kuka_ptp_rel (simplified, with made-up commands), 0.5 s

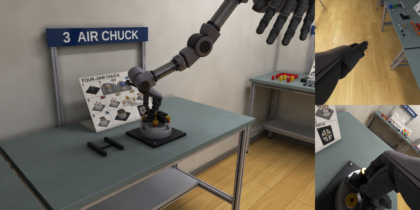R joints 29 7 36 -9 -99 156, 407 -414 974, 0 -2 -100, -94 -34 1, 15, tips 16 30 124, 22 61 126, 5 61 125, -12 43 55, -28 40 51. L joints 21 46 134 57 -113 81, 447 331 1402, -6 -50 -87, -78 -52 35, 29, tips 55 -104 74, 30 -143 97, 5 -154 102, -20 -144 98, -44 -120 88. Torso joints 768. Base. Camera 926 775 1410, -40 -86 -30, -91 42 1

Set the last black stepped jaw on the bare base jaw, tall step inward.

R: PTP_REL {A1 1.19, A2 -0.32, A3 -3.88, A4 -0.74, A5 2.85, A6 0.46}
R: GRIP(0.5)
L: PTP_REL {A1 0.03, A2 -0.05, A3 -0.02, A4 -0.04, A5 -0.04, A6 -0.03}
L: GRIP(29.1)
